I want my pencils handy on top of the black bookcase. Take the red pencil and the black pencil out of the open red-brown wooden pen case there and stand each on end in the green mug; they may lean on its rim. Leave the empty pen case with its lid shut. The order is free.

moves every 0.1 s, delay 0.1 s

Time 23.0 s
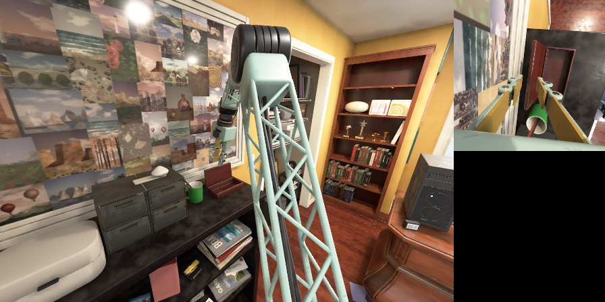C518 R485594488483597520562526426038e516479359

R501521500
R503518498
R508511492
R513505487
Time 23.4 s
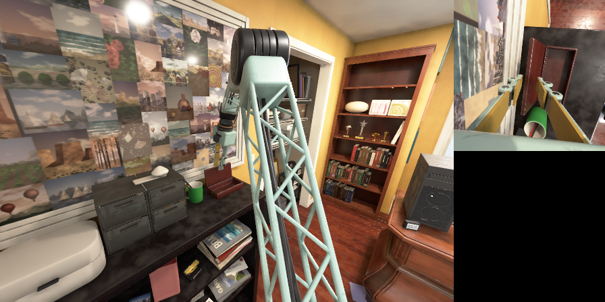C518 R486602488483597519562526426038e516480360

R519503480
R524506475
R527511472
R527516471
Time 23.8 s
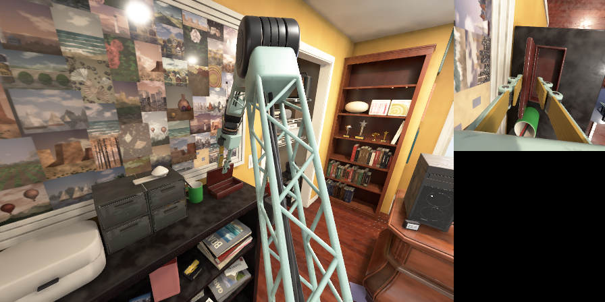C518 R494604479483596521562527427038e521475353

R522523473
R517527477
R513527484
R509523489
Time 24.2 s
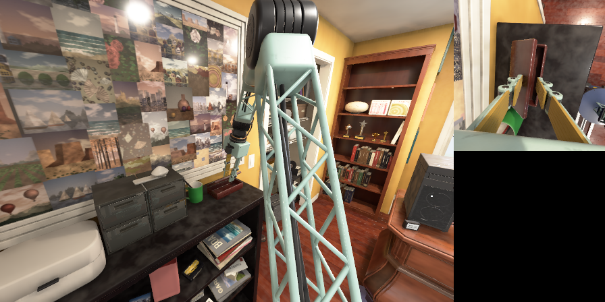C518 R503615468483596521562527427038e524473349

R506518494
R503514497
R501510498
R500507498
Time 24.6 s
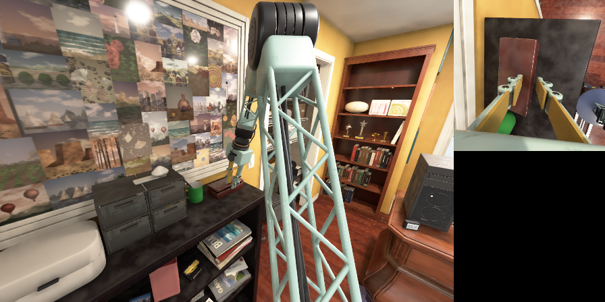C518 R505621466483596520562526426038e525474351

R500504499
hold
hold
R500494500
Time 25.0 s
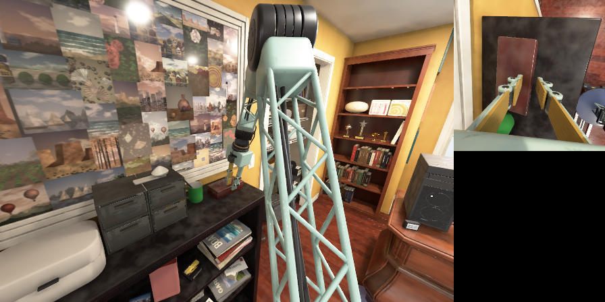C518 R505622466483596520562526426038e525474351

R500483499500499500540
R501468497500499500540
R503457495500500500540
R504452494499500500540
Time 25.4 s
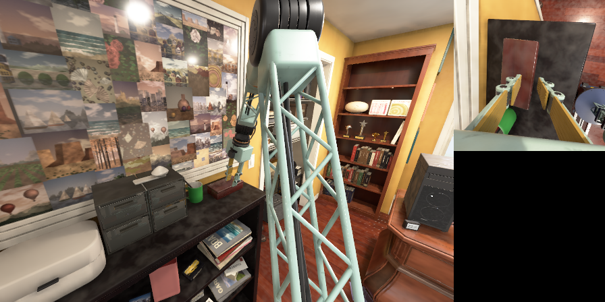C518 R506608465483596520563527427065e525470345

R504451494499500500540
R503456495499500500540
R502464497499500500540
R502474498499500500540
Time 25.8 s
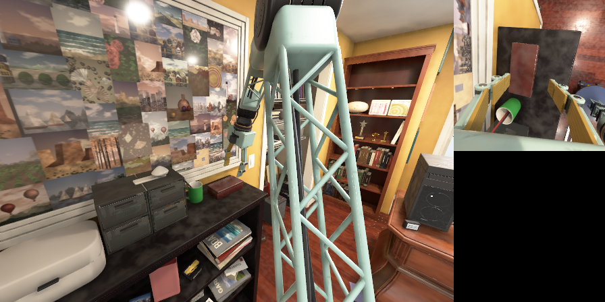C518 R507592463483597520563526427116e526466336

R503483499500500500540
R502491499500500500540
R501497500500500500532
hold
